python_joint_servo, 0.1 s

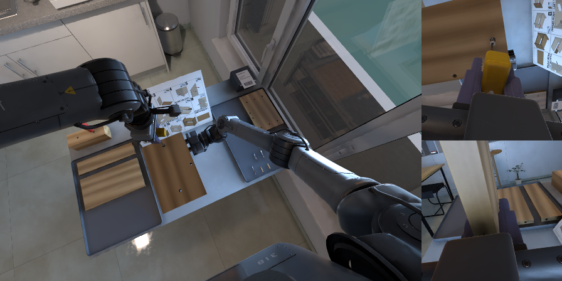R joints 37 13 -62 39 -51 55 -2, 466 39 207, 0 100 1, 100 0 0, 20. L joints 119 12 -125 103 -55 21 -113, 463 56 426, 0 -1 -100, 92 -39 1, 26. Torso joints 655. Base. Camera 209 -21 960, 30 -13 -94, -40 -92 0
right.servo_j([0.641, 0.224, -1.090, 0.681, -0.882, 0.961, -0.026])
right.gripper.move(0.020)
left.servo_j([2.074, 0.208, -2.186, 1.805, -0.968, 0.364, -1.980])
left.gripper.move(0.026)
torso.move(0.655)
base.move(0.000, 0.000, 0.000)

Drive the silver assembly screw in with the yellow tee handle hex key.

right.servo_j([0.641, 0.224, -1.085, 0.681, -0.886, 0.954, -0.018])
right.gripper.move(0.000)
left.servo_j([2.022, 0.228, -2.120, 1.778, -1.051, 0.343, -1.573])
left.gripper.move(0.000)
